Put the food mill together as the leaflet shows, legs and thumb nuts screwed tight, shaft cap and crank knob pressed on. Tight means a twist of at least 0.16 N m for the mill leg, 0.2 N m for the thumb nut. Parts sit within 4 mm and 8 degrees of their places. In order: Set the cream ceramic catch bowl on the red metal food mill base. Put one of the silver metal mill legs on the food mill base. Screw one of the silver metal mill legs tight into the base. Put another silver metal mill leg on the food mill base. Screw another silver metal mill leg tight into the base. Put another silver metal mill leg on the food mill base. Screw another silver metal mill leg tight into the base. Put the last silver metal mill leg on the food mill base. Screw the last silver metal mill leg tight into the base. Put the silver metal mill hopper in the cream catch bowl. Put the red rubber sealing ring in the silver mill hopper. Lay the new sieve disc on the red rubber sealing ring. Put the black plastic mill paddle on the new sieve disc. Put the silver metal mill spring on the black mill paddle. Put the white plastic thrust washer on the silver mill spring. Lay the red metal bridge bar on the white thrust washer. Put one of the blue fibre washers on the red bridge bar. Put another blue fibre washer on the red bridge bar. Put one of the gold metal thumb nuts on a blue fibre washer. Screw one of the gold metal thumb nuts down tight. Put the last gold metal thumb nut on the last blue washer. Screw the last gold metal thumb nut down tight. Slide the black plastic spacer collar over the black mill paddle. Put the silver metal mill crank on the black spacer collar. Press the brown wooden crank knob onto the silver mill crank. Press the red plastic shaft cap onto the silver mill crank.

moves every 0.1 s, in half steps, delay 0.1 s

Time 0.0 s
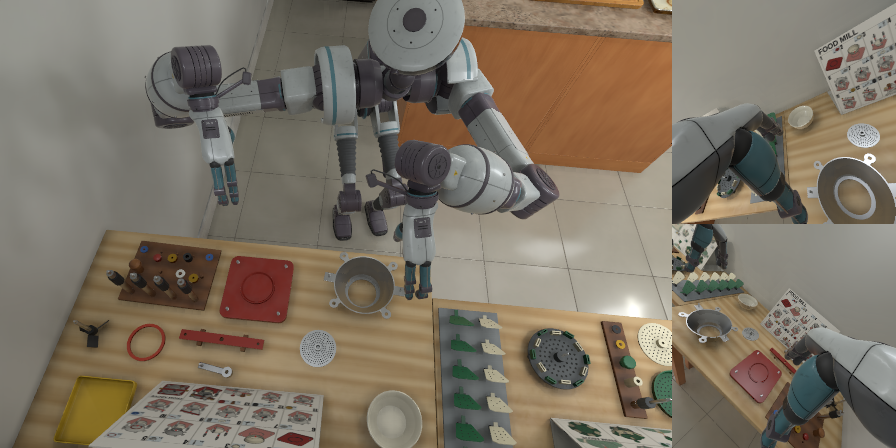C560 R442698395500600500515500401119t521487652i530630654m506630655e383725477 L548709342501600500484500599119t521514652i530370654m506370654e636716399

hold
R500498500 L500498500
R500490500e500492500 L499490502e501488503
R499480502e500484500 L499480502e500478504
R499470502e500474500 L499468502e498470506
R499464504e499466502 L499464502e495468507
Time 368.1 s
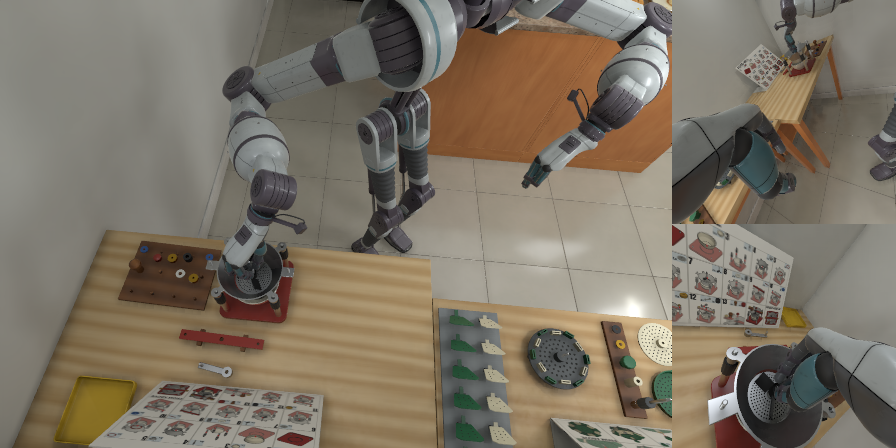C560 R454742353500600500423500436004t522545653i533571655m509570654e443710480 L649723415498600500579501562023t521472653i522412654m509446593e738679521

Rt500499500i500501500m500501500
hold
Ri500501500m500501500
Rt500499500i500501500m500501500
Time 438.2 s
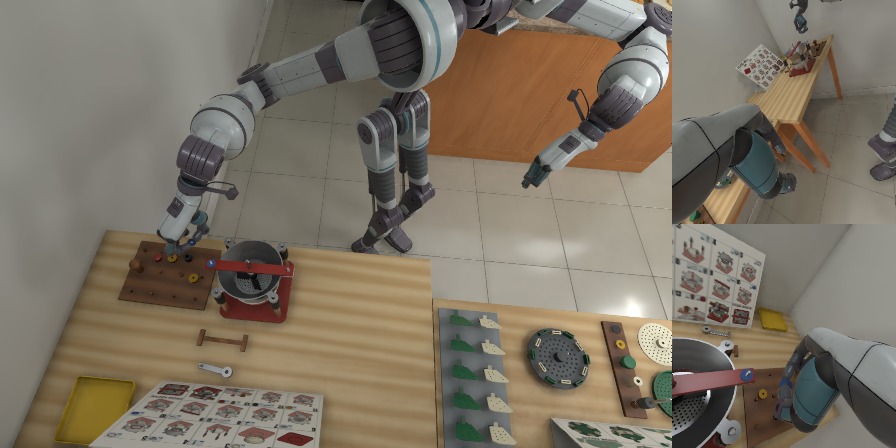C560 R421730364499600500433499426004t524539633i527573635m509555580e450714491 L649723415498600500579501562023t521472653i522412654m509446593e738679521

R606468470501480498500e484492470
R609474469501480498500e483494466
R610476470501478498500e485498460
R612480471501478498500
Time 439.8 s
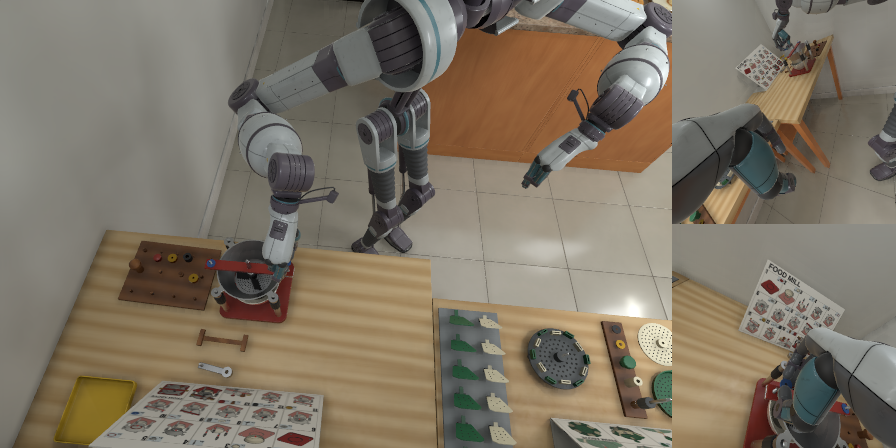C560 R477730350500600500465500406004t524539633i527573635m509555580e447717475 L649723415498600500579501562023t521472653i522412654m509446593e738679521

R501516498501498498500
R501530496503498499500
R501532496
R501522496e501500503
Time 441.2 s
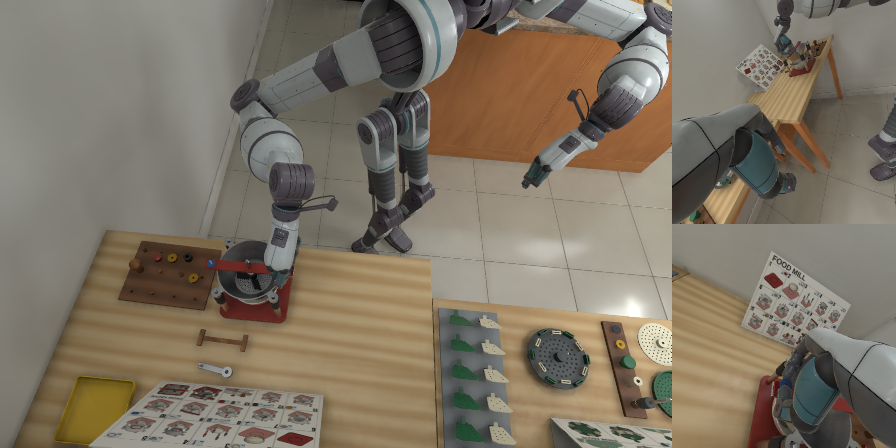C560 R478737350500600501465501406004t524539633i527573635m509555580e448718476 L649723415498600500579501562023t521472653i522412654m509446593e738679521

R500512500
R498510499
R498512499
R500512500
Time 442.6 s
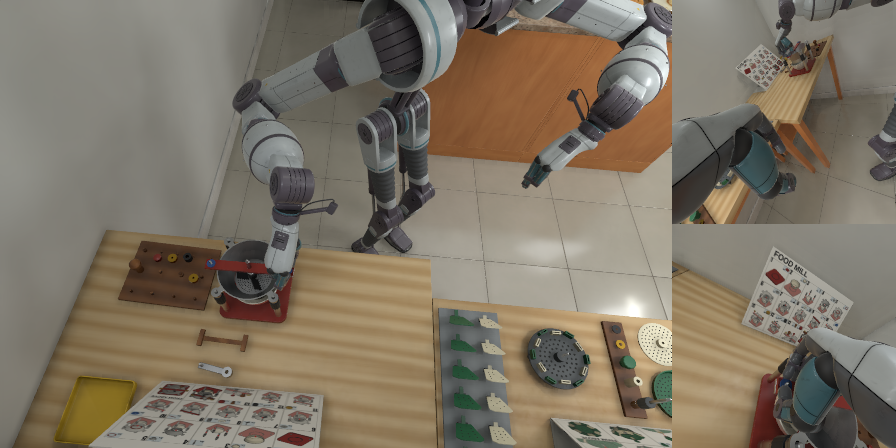C560 R478740350500600501465501406004t524539633i527573635m509555580e449719477 L649723415498600500579501562023t521472653i522412654m509446593e738679521

Ri500501500
Rt500499500
Rt500499500i500502500
Rt500497500i500502500
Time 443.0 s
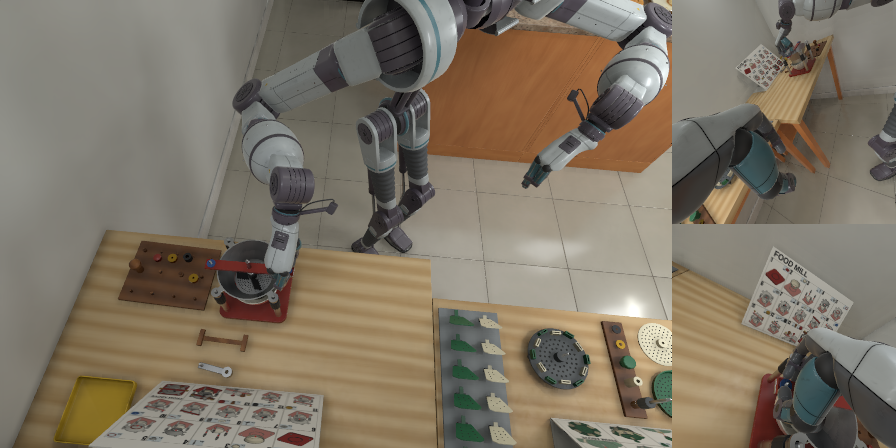C560 R478740350500600501465501406006t524538633i527574635m509555580e449719477 L649723415498600500579501562023t521472653i522412654m509446593e738679521

Rt500494500i499506500m500500502
Rt500496500i499506500m500499507
Rm500499509
Rt500501500m500500508
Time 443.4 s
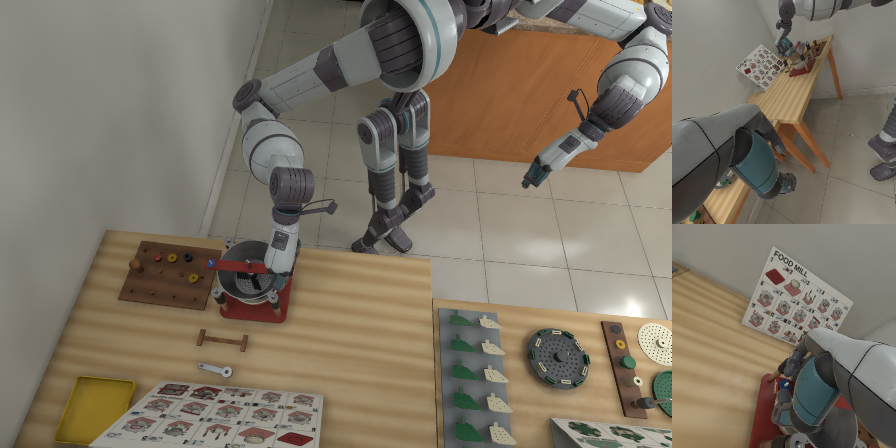C560 R478740350500600501465501406013t524533633i526580635m509554587e449719477 L649723415498600500579501562023t521472653i522412654m509446593e738679521

R500486500t500502500m500501505
R500468500m500501503
R500456500m500500502
R502456501501500503500
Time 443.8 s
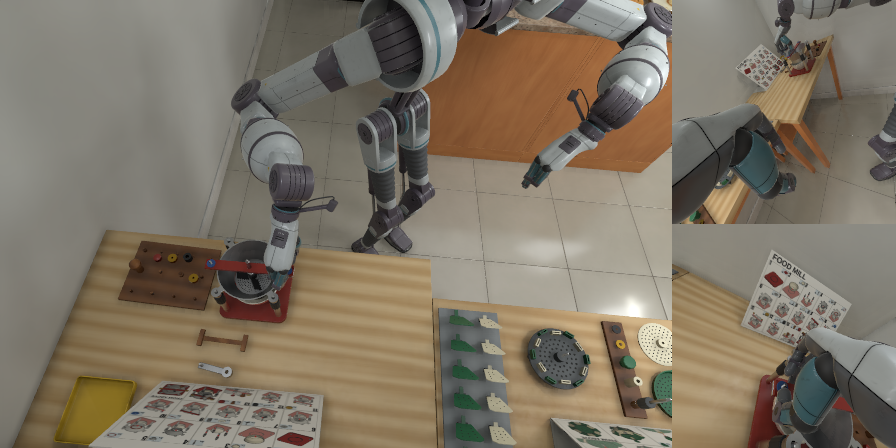C560 R477735350500600501465501406012t524535633i526581635m509555592e448718475 L649723415498600500579501562023t521472653i522412654m509446593e738679521

R502464501
R500474500
hold
R500494500
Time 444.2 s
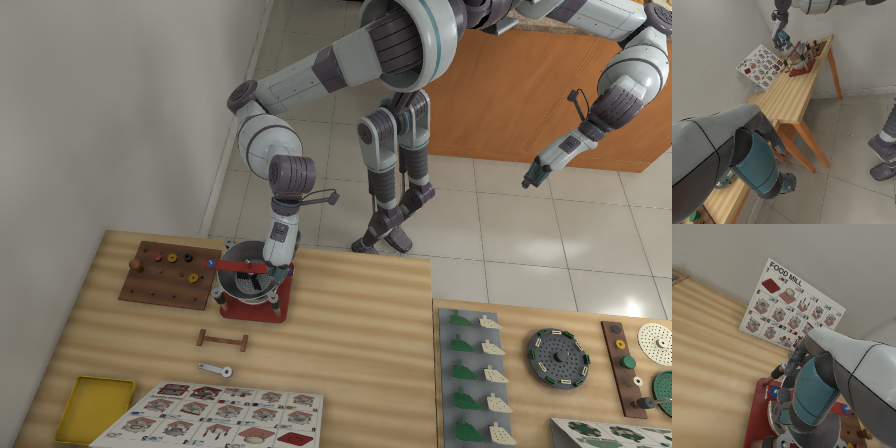C560 R477729350499600502465501406012t524535633i526581635m509554592e446716473 L649723415498600500579501562023t521472653i522412654m509446593e738679521

hold
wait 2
Ri500501501
Rt501495506i499508509m499500508
Rt500482517i500524519m498508531
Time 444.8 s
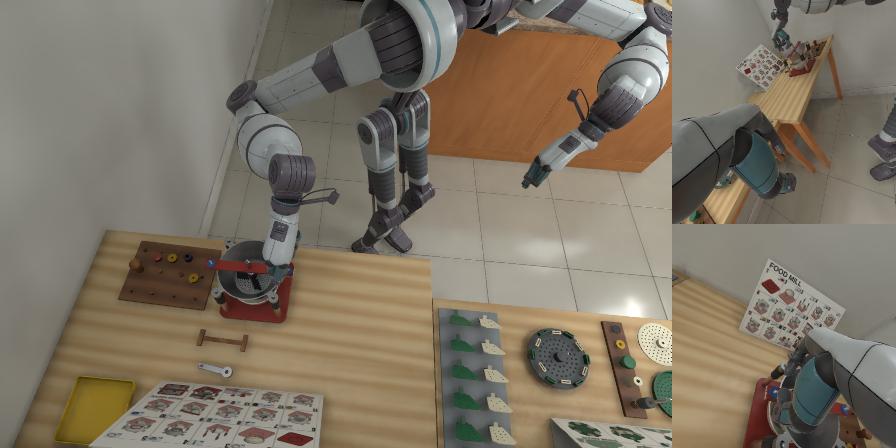C560 R478729350499600502465501406012t524535633i526582636m509554593e446716472 L649723415498600500579501562023t521472653i522412654m509446593e738679521

Rt501467519i503538517m499538554
Rt498461512i507534509m498567551
Rt499469503i507523500m502565529
Rt497483499i505509499m504541507
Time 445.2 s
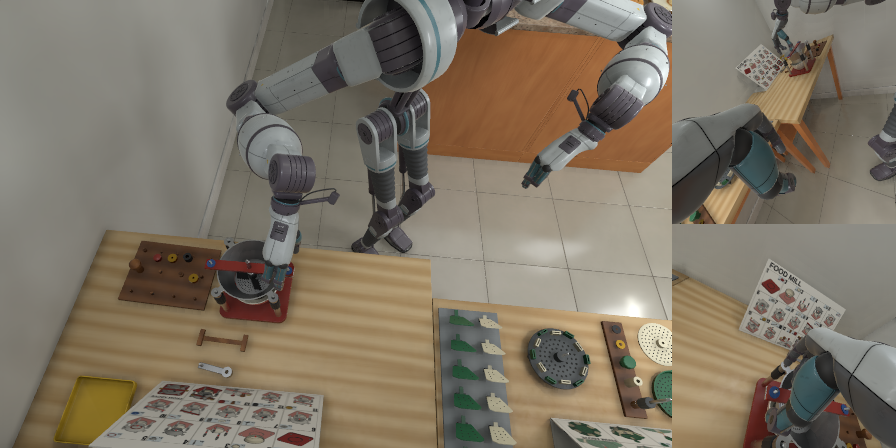C560 R478729350499600502465501406095t524497654i530624655m506603653e446716472 L649723415498600500579501562023t521472653i522412654m509446593e738679521

Ri503504499m503516499
hold
R494494500t499503501i501497501m500498500
R476476501t500507501i500493501m500493500
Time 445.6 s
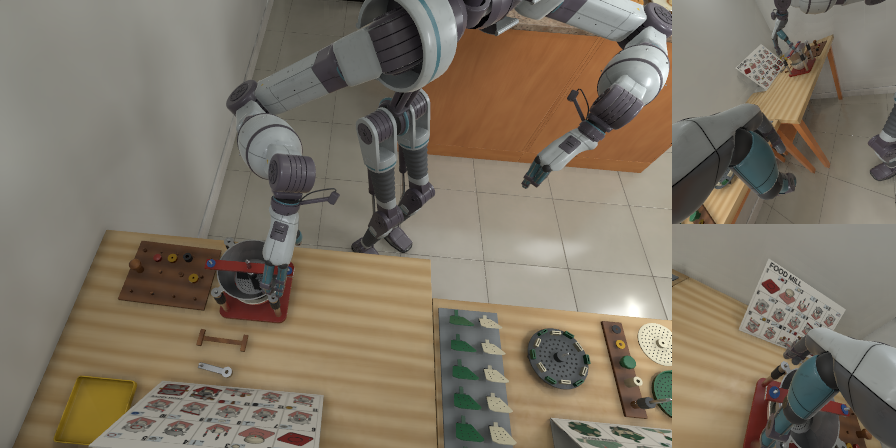C560 R477729350499600502465501406119t522487652i534629654m509629654e446716472 L649723415498600500579501562023t521472653i522412654m509446593e738679521

R452458503500498500500t500510501i500490500m500490500
R423450505498496499500t500512501i500491500m500489500
R402454505498496499500i500495498m500489500
R390466507500496500500t500506500i500495499m500489500
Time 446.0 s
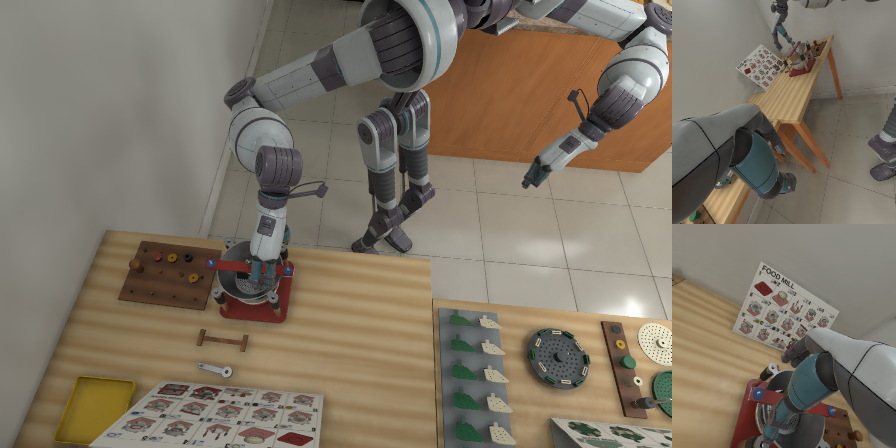C560 R466721350500600501467501406098t522498654i534616655m509618654e444712475 L649723415498600500579501562023t521472653i522412654m509446593e738679521

R386478507500496500500i500493499m500489500e490472531
R385494509500496500500t500501498i500491500m500489500
R385506509497496501500t500504499i500490500m500489500
R387524510497496501500t500508500i500489500m500489500
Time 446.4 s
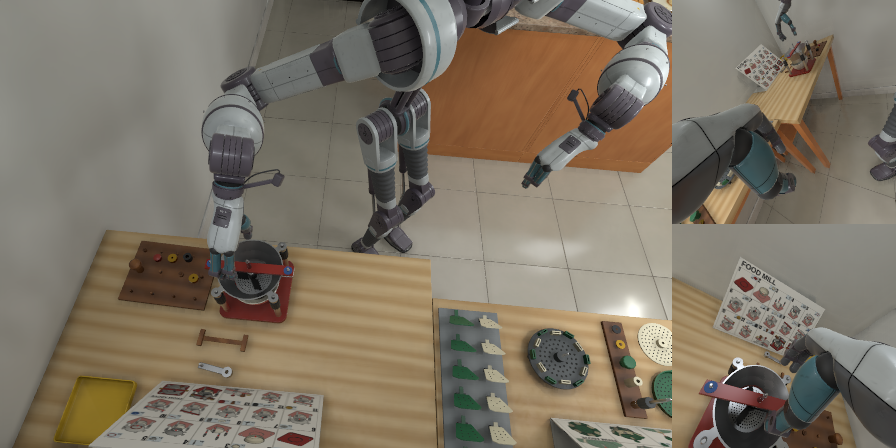C560 R444718352500600501470501405082t522503653i534608654m509604654e442708481 L649723415498600500579501562023t521472653i522412654m509446593e738678521

R391536511497496501500t500510500i500489500m500489500
R395550511499496502500t500511500i500489500m500489500
R403562512499496502500t500511500i500489500m500494500
R413576514t500511500i500489500m500495500
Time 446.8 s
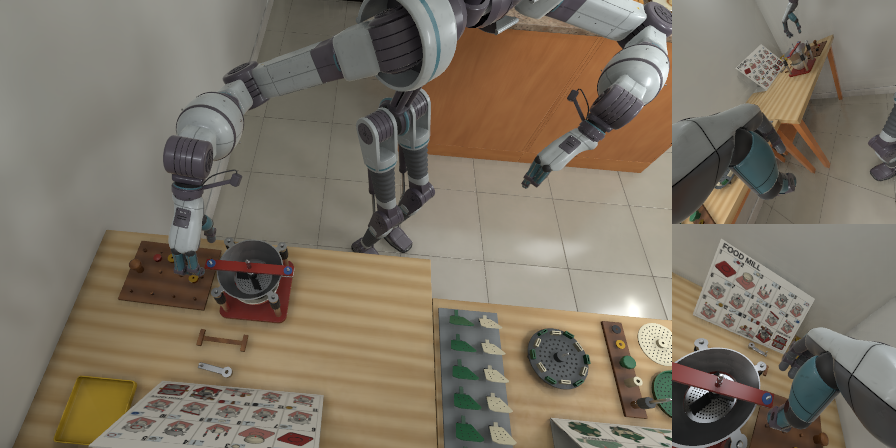C560 R422726354500600501473501404056t522515653i534594655m509590655e444708485 L649723415498600500579501562023t521472653i522412654m509446593e738678521

R426586514497496501500t500511500i500495500m500496500
R438594515t500511500i500496500
R452596513497496501500t500501500
R468588511t500499500i500499500
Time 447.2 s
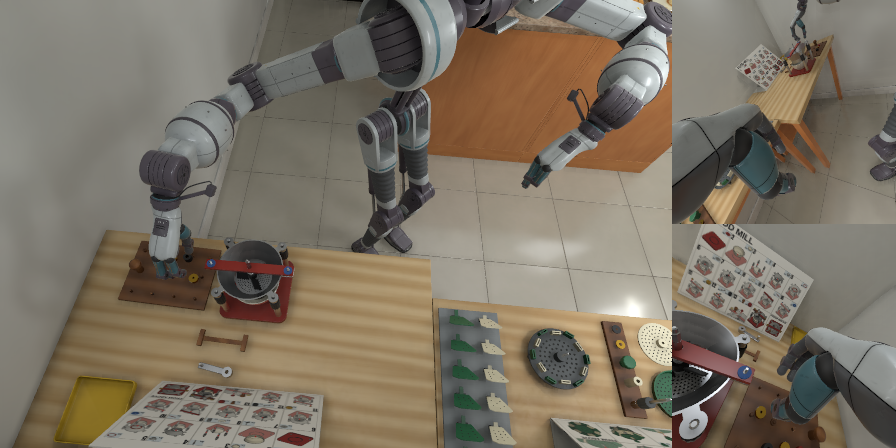C560 R408743357500600500475500403037t522528653i534586655m509585655e448713487 L649723415498600500579501562023t521472653i522412654m509446593e738678521

R478570507500498500500t500501500
R487546506t500502500m500499500
R492526503499498502500t500506499i500498499m500498499
R499512502t500503500i500499500m501500500
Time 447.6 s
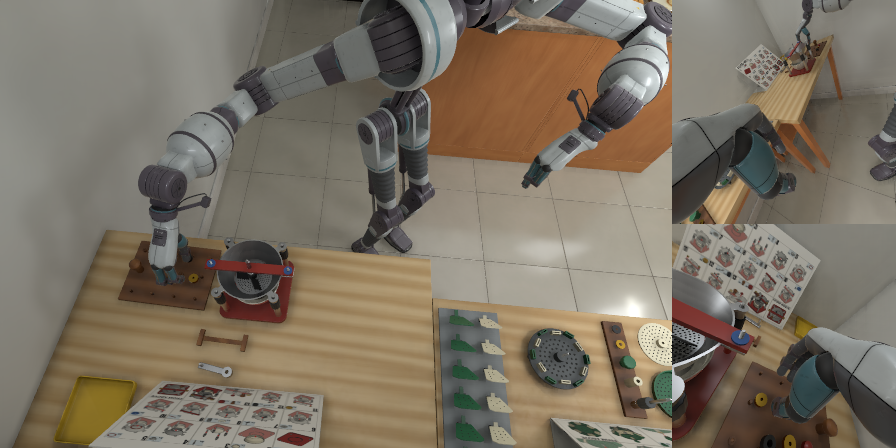C560 R403756359501600500477500403036t522528653i534585655m509584654e450715487 L649723415498600500579501562023t521472653i522412654m509446593e738678521

Rm500499500
R500500500t500499500i500502500m500501500
Rt500501500i500501500
Rm500501500
hold
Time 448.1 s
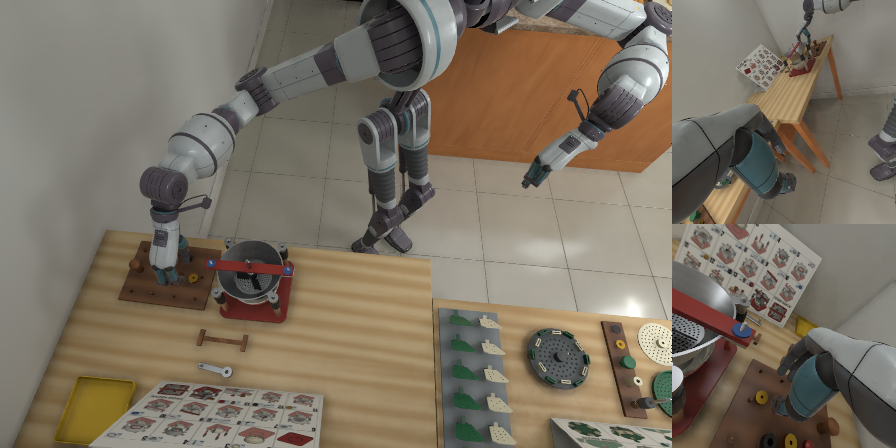C560 R403757359500600500477500403033t522531653i534585654m509585654e450716488 L649723415498600500579501562023t521472653i522412654m509446593e738678521

R504506501
R510520502
R516538504
R518548505
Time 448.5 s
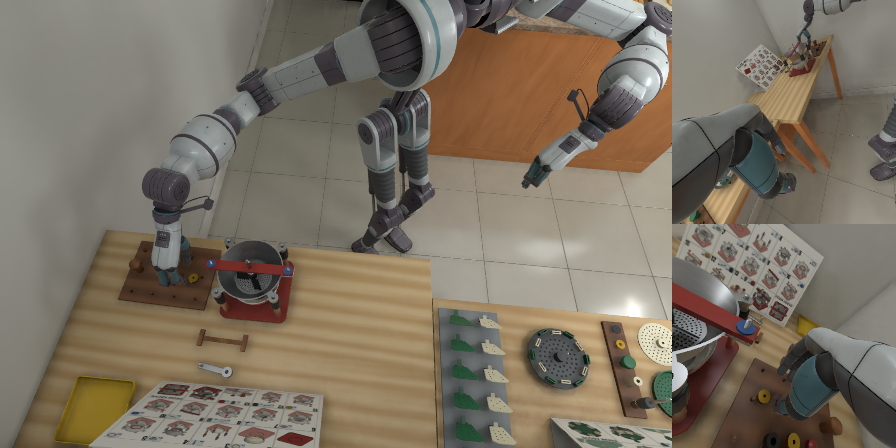C560 R405761359500600500477500403033t522531653i534585654m509585654e452717488 L649723415498600500579501562023t521472653i522412654m509446593e738678521

R513550505
R507548503
R502542501
R500532500
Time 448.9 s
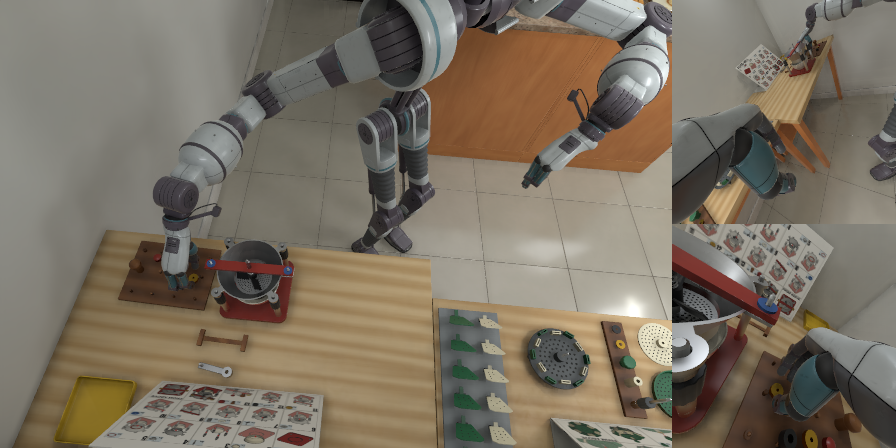C560 R407770360500600500478500403033t522531653i534585654m509585654e455721489 L649723415498600500579501562023t521472653i522412654m509446593e738678521

R500520500
hold
hold
hold
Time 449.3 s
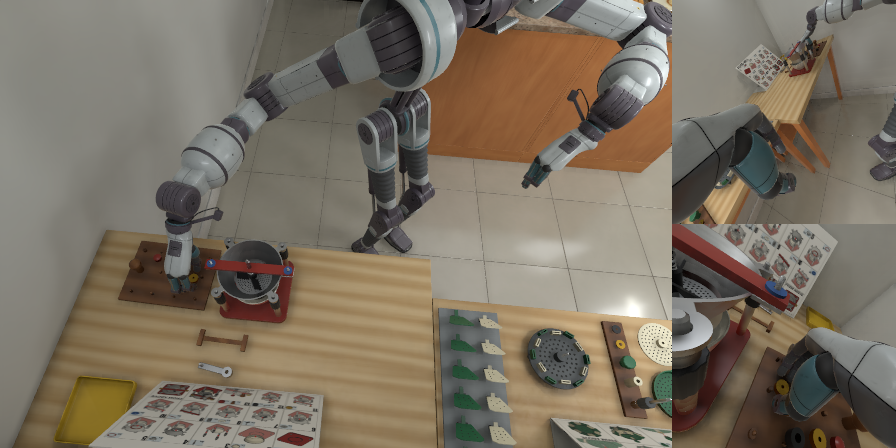C560 R407773360500600500478500403033t522531653i534585654m509585654e456722489 L649723415498600500579501562023t521472653i522412654m509446593e738678521

hold
R500504500
R500508500
R500510500501502498500
R500508500
R500506500500500500500
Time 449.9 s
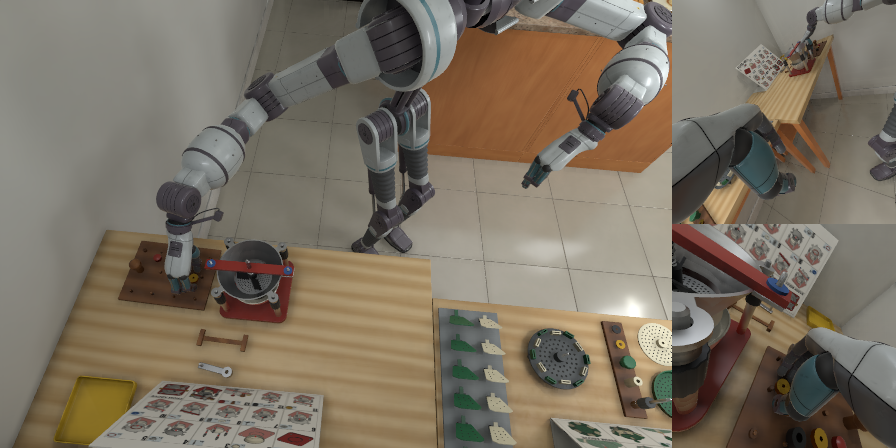C560 R407774360500600500477500403033t522531653i534585654m509585654e456722488 L649723415498600500579501562023t521472653i522412654m509446593e738678521

R500506500t499500500
hold
hold
Rt500502500i500498500m500498500
R500504500t500505500i500496500m500496500
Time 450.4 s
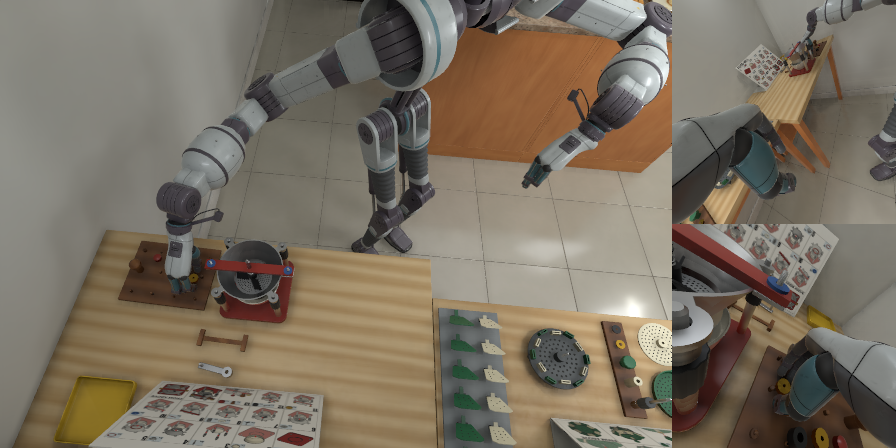C560 R407774360500600500477500403032t522532653i534585654m509584654e456722488 L650723415498600500579501562023t521472653i522412654m509446593e738678521

Ri500496500m500495500
R498502499t500505500i500496500m500495500
R498502499t500505500i500496500m500495500
Rt500505500i500496500m500495500
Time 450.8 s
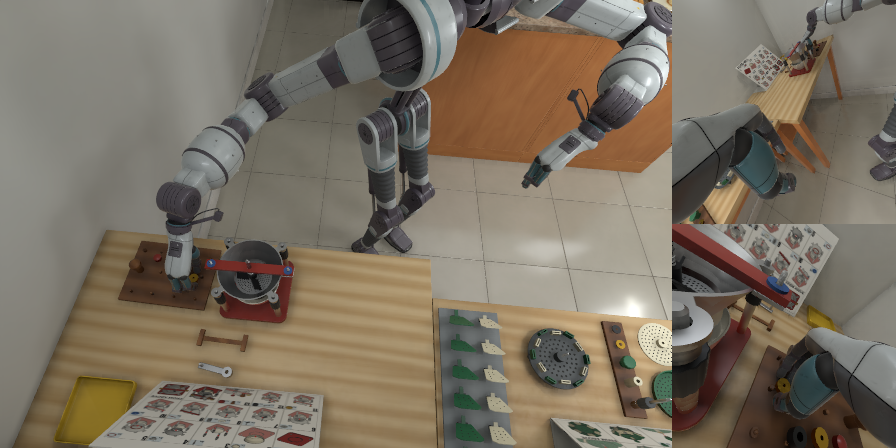C560 R407774360500600500477500403022t522536653i534580654m509578654e456722488 L649723415498600500579501562023t521472653i522412654m509446593e738678521

Rt499505500i500496500m500495500
R500502500t500501499i500495500m499500500
Rt500503499i500499500m500499500
R500502500t500508498i500498499m500497499
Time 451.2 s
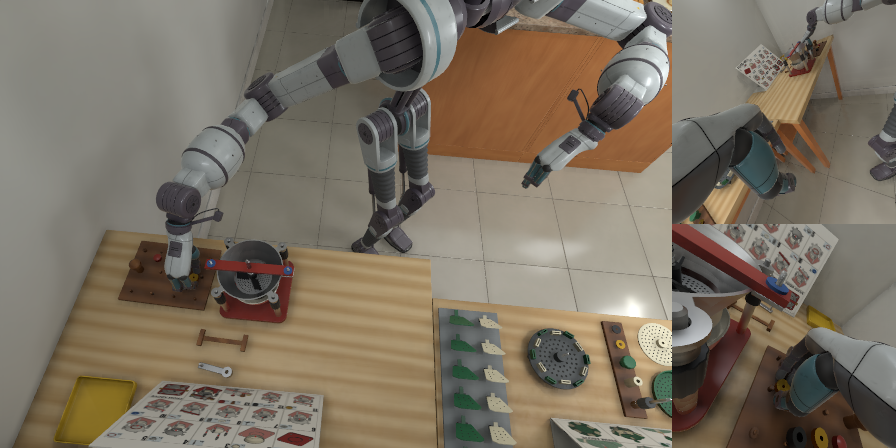C560 R407774360500600500477500403019t522536653i534576655m509576655e456722488 L649723415498600500579501562023t521472653i522412654m509446593e738678521

R500500500t501514497i499497499m500494498
Rt501516496i499495498m499493497
Rt501514496i499494498
R500502500t501514496i499493498m500492497
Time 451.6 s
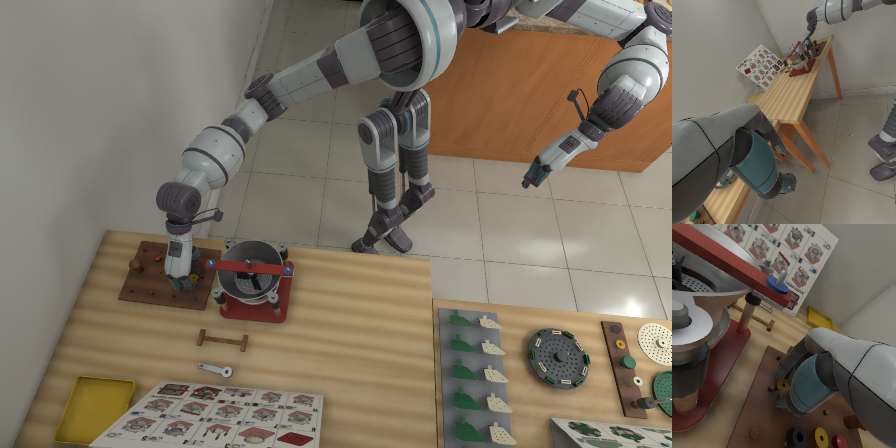C560 R407774360500600500477500403015t522540653i534577654m508576655e456722489 L649723415498600500579501562023t521472653i522412654m509446593e738678521

hold
R500502500t500513496
hold
hold
R500490500
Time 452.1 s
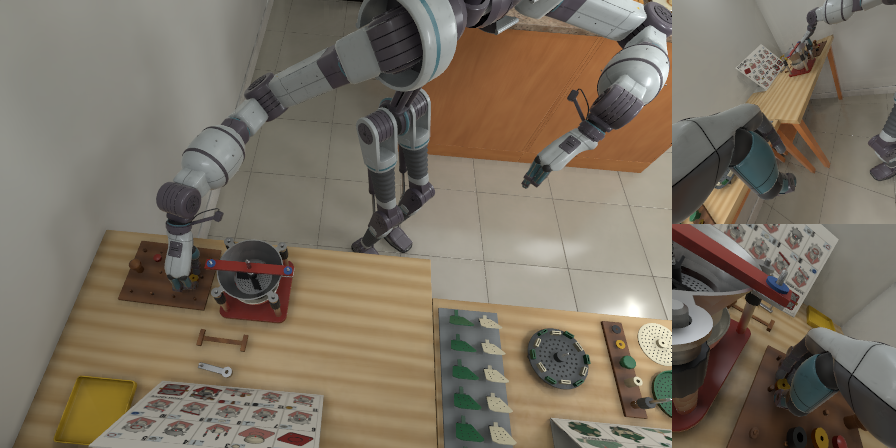C560 R407774360500600500477500403015t522540653i534576654m509576655e456722489 L649723415498600500579501562023t521472653i522412654m509446593e738678521

R502472501
R503444499
R506422496
R513400488500504500500
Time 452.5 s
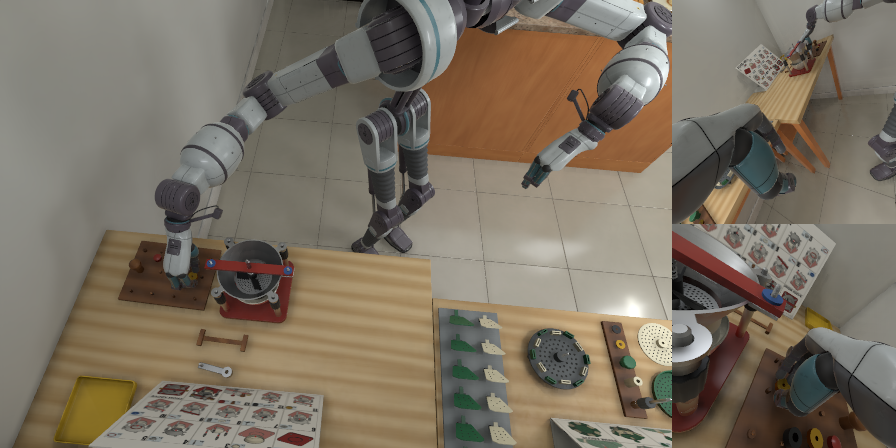C560 R407767360500600500477500403015t522540653i534576654m509576655e453719489 L649723415498600500579501562023t521472653i522412654m509446593e738678521

R519390484501508498500
R527384485501508498500
R532384489502508501500
R545390496502508501500
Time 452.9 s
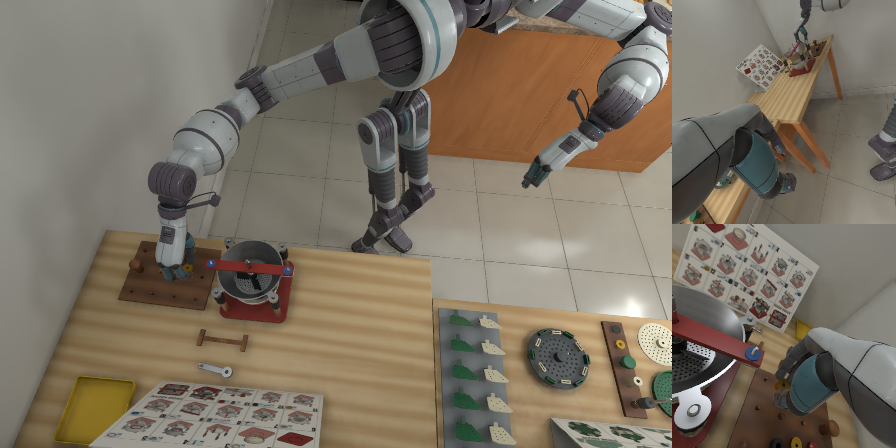C560 R411745357500600500473500404015t522540653i534576654m509576655e448712488 L649723415498600500579501562023t521472653i522412654m509446593e738678521

R556398500500508500500
R565422499500508500500
R567448494501506498500
R553474491503504499500
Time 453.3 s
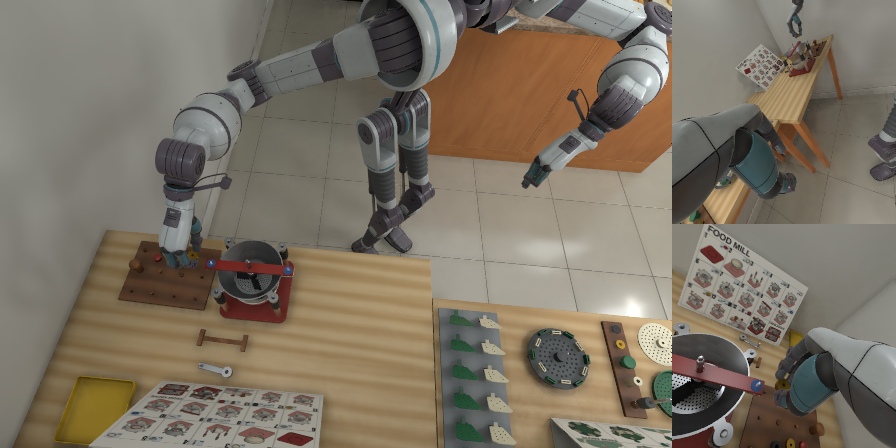C560 R422726357499600500467500406015t522540653i534576654m509576655e445709487 L649723415498600500579501562023t521472653i522412654m509446593e738678521

R534488490
R516496491501502498500
R506498496
hold
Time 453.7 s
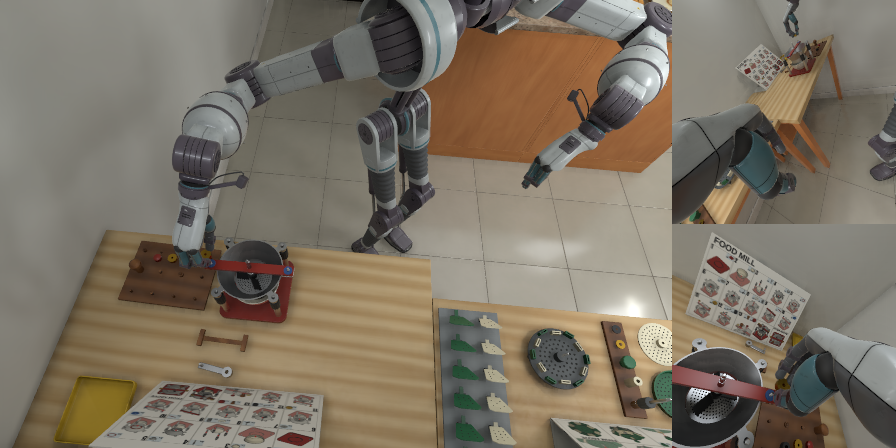C560 R428724355500600500465500406015t522540653i534576654m509576655e444708485 L649723415498600500579501562023t521472653i522412654m509446593e738678521

hold
R499518502499500502500
R497534503496500505500
R496538505
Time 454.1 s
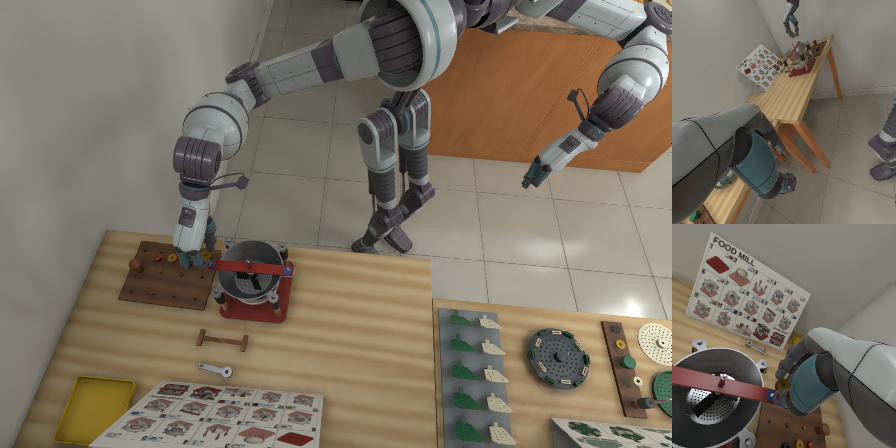C560 R428727355499600500465499406015t522540653i534576654m509576655e446710487 L649723415498600500579501562023t521472653i522412654m509446593e738678521

R499526504
R499512502
hold
hold
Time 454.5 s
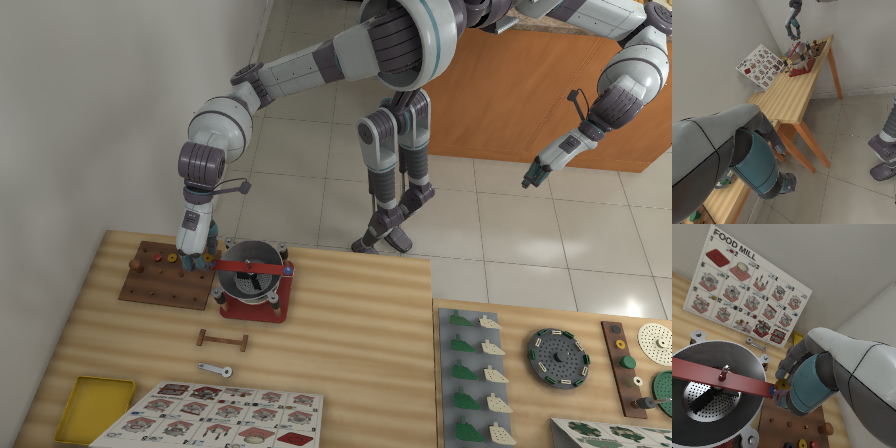C560 R428730356498600499465498406015t522540653i534576654m509576655e447712488 L649723415498600500579501562023t521472653i522412654m509446593e738678521

R500502500
R500504500
R500508500499500502500
R500510500
R500512500
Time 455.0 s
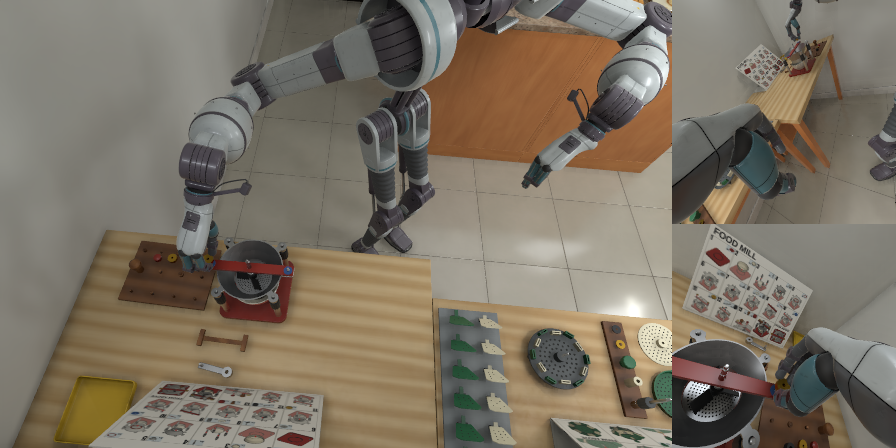C560 R428732356497600498465498406015t522540653i534576654m509576655e448712489 L649723415498600500579501562023t521472653i522412654m509446593e738678521

R500512500
R500498500
hold
R498490499
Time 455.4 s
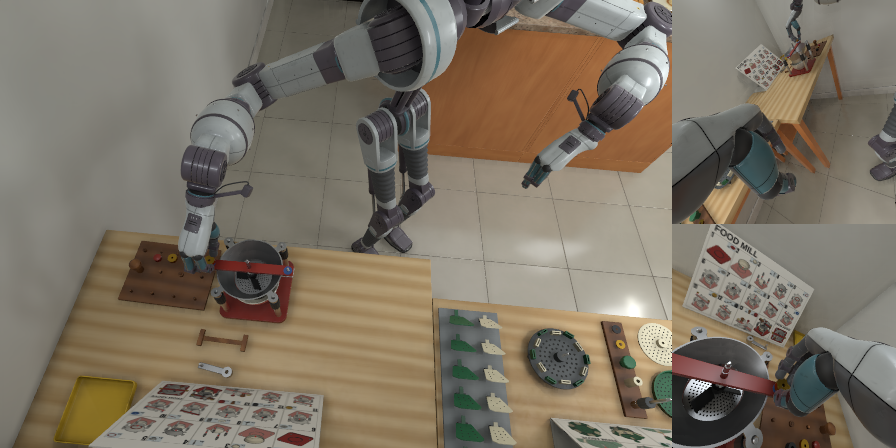C560 R428732355497600498465498406016t522539653i534576654m509575655e448713489 L649723415498600500579501562023t521472653i522412654m509446593e738678521

hold
hold
hold
hold
R500498500
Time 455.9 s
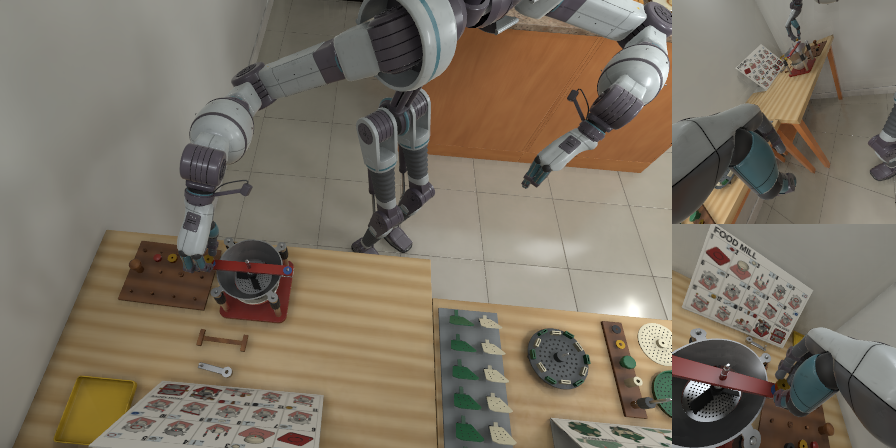C560 R428732355497600498465498406015t522539653i534576654m509575655e448712489 L649723415498600500579501562023t521472653i522412654m509446593e738678521

hold
R498502499
R498508499t499513497i498493498m499492496
R500512500
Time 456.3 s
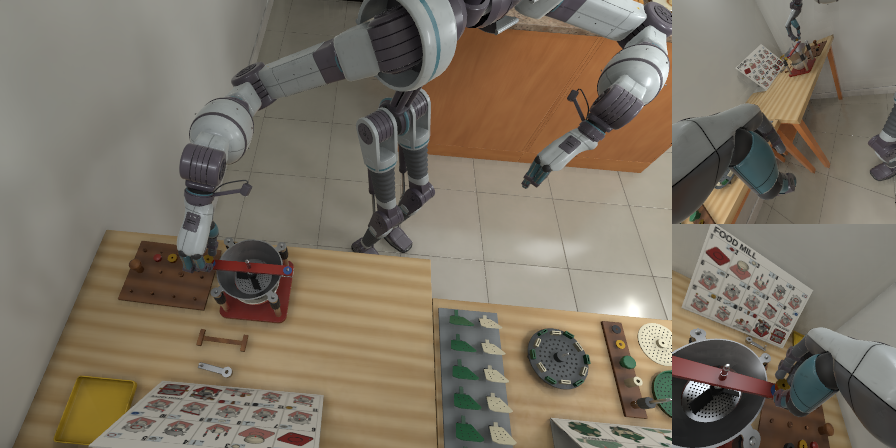C560 R428732355497600498465497406015t522539653i534576654m509575654e448713489 L649723415498600500579501562023t521472653i522412654m509446593e738678521

R500500500
hold
R498492499
hold
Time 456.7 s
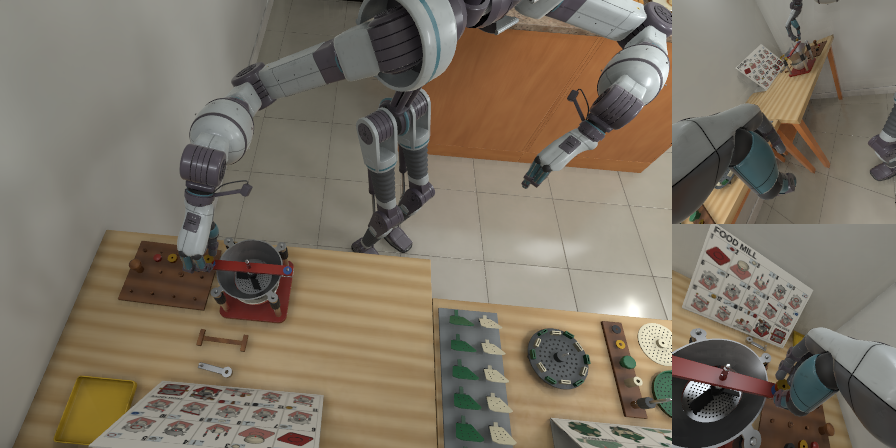C560 R428732355497600498465498406016t522539654i533575654m509574654e448713489 L649723415498600500579501562023t521472653i522412654m509446593e738678521

hold
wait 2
R498504499
R500508500
R500512500
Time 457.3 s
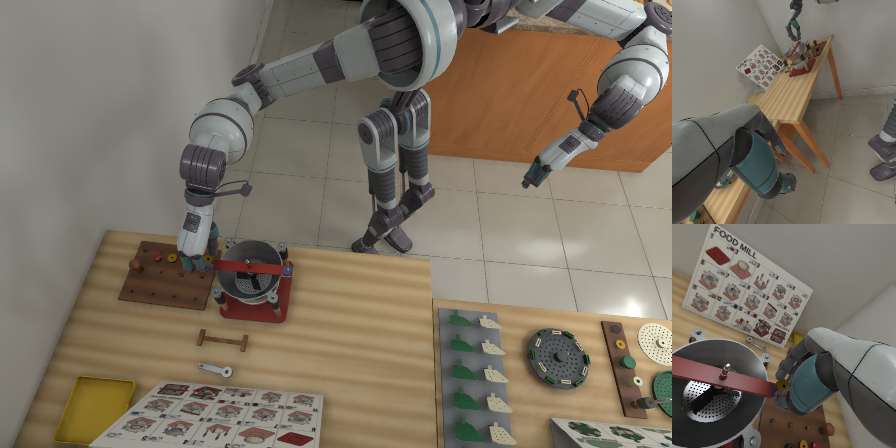C560 R428732355497600498465498406016t522539654i533575654m509574654e448713489 L649723415498600500579501562023t521472653i522412654m509446593e738678521

R498512499
R498510499
R498510499
hold
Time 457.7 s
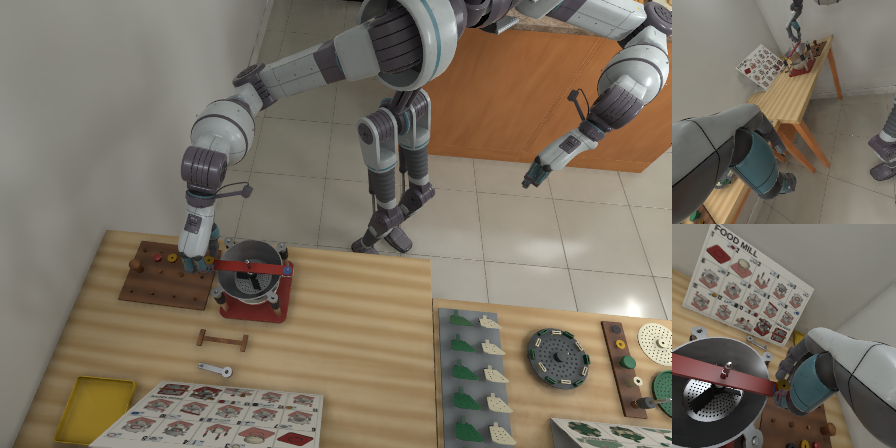C560 R428734355497600498465497406015t521539654i533575654m508574654e449713489 L650723415498600500579501562023t521472653i522412654m509446593e738678521

hold
hold
R498502499
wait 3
R500500500
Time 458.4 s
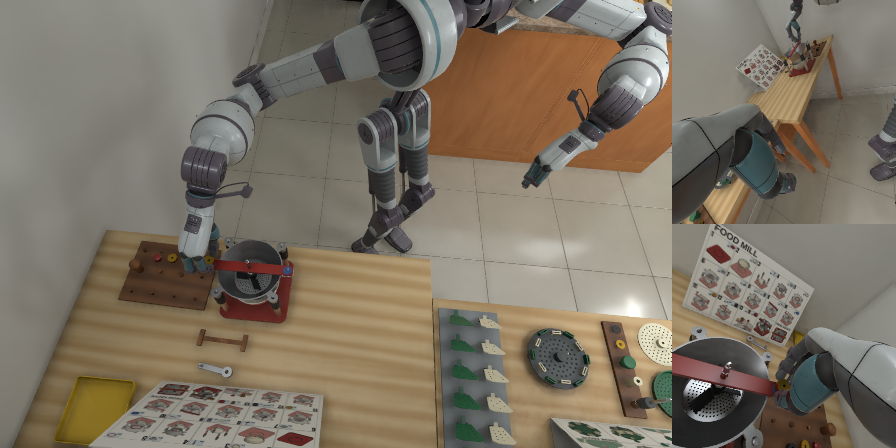C560 R428733355497600498465498406015t521539654i533575654m508574654e449713489 L649723415498600500579501562023t521472653i522412654m509446593e738678521

hold
hold
hold
R500500500
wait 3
R498506499501534496500
R496510499503570493500t499512496i499495498m500495498
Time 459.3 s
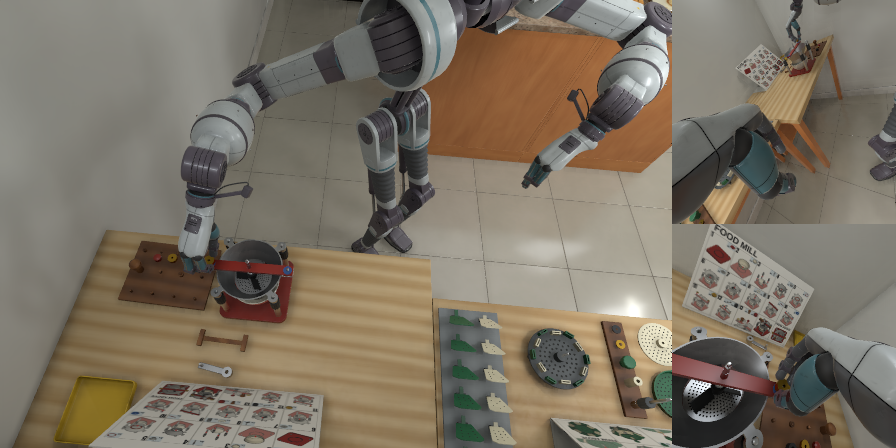C560 R428733355498600499459498409015t521539654i533575654m508574654e449714488 L649723415498600500579501562023t521472653i522412654m509446593e738678521

R496510499502590494500t499511497
R496510499503592499500t499510497i500496499m500496499
R496508499502592501500t500513497i499495499m500495499
R498508499502586501500t500514496m500494498
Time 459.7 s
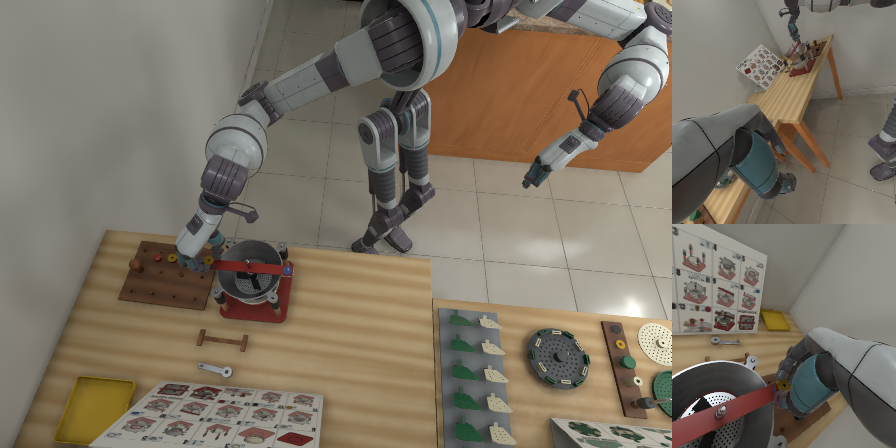C560 R428734355501600499413500450016t521538653i534575654m509574654e453724475 L650723415498600500579501562023t521472653i522412654m509446593e738678521

R498508499502556501500i499495498
R497508501504524501500
Rm500495498
hold
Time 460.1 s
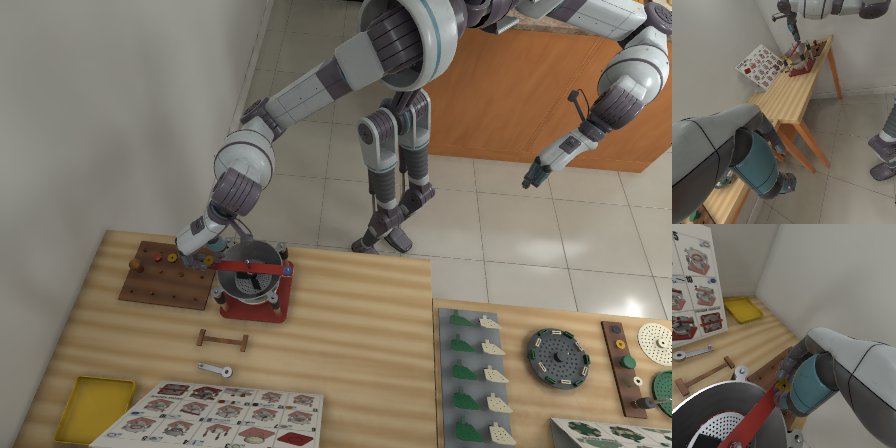C560 R428734355500600499404500473015t520538653i534575654m509574654e454727467 L650723415498600500579501562023t521472653i522412654m509446593e738678521

hold
R498508499502504501500t501507498i499497499m500497499
R498506499500498500500t500499500i500499500m500499500
R498508499501462498500i500501500m500501500
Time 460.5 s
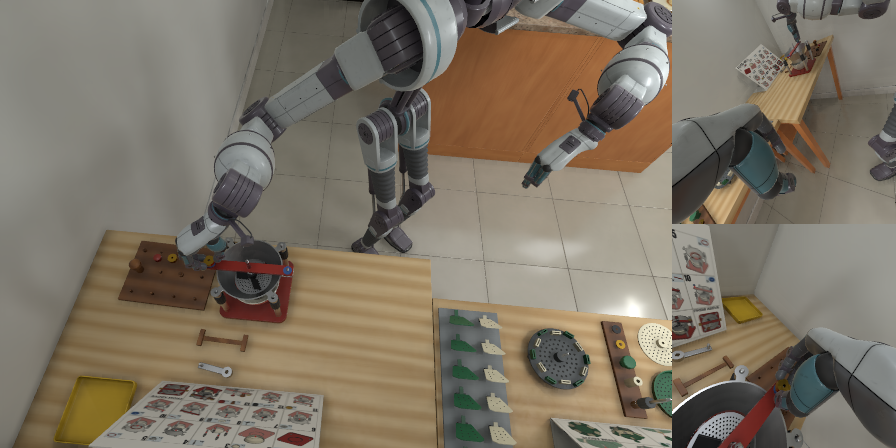C560 R428734355500600500404500473017t520537653i533575654m509574654e454727467 L650723415498600500579501562023t521472653i522412654m509446593e738678521

R499508502501422498500e488466581
R500504504500398500500t500500499i500502500m500501500
R500498504498392499500t500499500i500502500m500501500
R499498502498392499500t500497500i500504500m500504500
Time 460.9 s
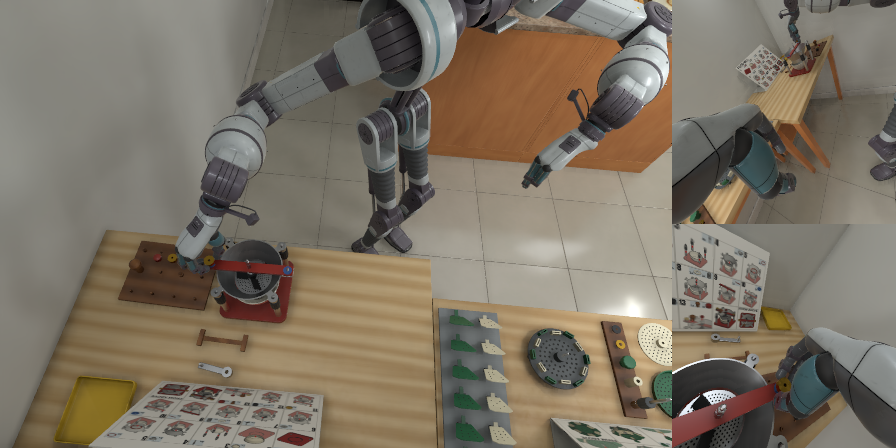C560 R428735355500600502436501423021t520536653i534578654m509576654e450718482 L649723415498600500579501562023t521472653i522412654m509446593e738678521

R500500500496394499500i500503500
R499500497497398497500m500503500
R498498499497402497500m500502500e468450500
R496496499497400497500t500501500
